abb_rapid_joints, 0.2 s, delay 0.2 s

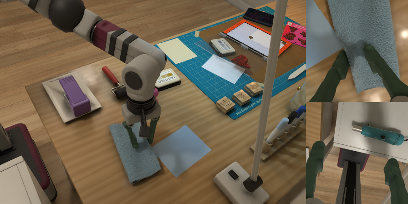R joints 89 -9 32 -164 113 -146, 510 89 1043, 0 0 -100, 0 -100 0, 100. L joints 35 44 37 -135 75 -39, 512 449 792, 17 -3 -98, -22 -98 0, 24. Torso joints 747. Camera 800 224 1357, -51 43 -75, 57 82 9
T_ROB_R: MoveAbsJ [89.0,-9.1,32.0,-163.8,112.6,-146.4], vmax, fine, tool0;
T_ROB_R: g_MoveTo 100.0;
T_ROB_L: MoveAbsJ [34.7,44.4,37.3,-135.1,75.2,-38.7], vmax, fine, tool0;
T_ROB_L: g_MoveTo 24.2;
Set_torso [747.2];

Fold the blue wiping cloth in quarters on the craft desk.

T_ROB_R: MoveAbsJ [89.2,-9.1,31.8,-163.8,112.4,-146.4], vmax, fine, tool0;
T_ROB_L: MoveAbsJ [33.1,48.0,44.1,-132.9,82.5,-52.3], vmax, fine, tool0;
T_ROB_L: g_MoveTo 54.2;
